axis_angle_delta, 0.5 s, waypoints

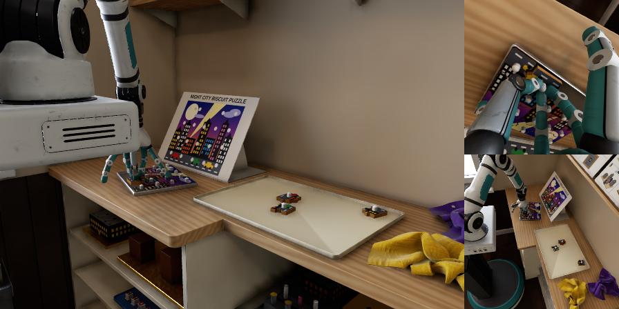R 370 403 44, 0 0 -100, 45 89 -1, 7, tips 0 -11 146, 89 -29 145, 7 10 146, -7 9 146, -98 -32 141. Base. Camera -81 -649 371, 60 77 -23, 79 -62 0

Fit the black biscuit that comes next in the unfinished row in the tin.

position: 0.1 0.0 -0.2; rotation: 0.41 -0.21 -0.89 1.1; gripper: 0.0; thumb: 0.0 0.6 -0.4; index: 0.0 0.0 0.0; middle: -0.5 -0.5 -0.4; ring: 0.4 -0.3 -0.3; little: -0.1 -0.1 -0.2
base: 0.0 0.0 0.0
